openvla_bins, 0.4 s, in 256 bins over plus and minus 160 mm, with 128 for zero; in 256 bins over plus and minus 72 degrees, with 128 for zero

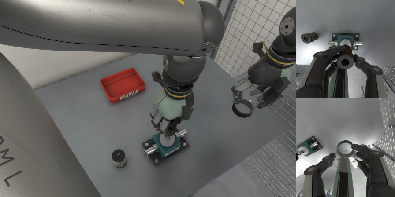R 291 0 544, -1 60 80, 99 -8 8, 52, tips 0 -35 144, 23 23 146, 0 35 146, -23 26 146. L 63 69 532, -1 60 80, 89 -35 27, 32, tips 0 25 145, 23 -12 146, 0 -25 146, -23 -11 146. Base. Camera 625, 1 -60 -80

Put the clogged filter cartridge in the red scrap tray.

128 128 128 128 128 128 75 128 128 128 128 128 128 128 128 128 128 128 128 120 117 133 128 128 128 35 128 128 128 128 128 128 128 128 128 128 128 128 128 128 128
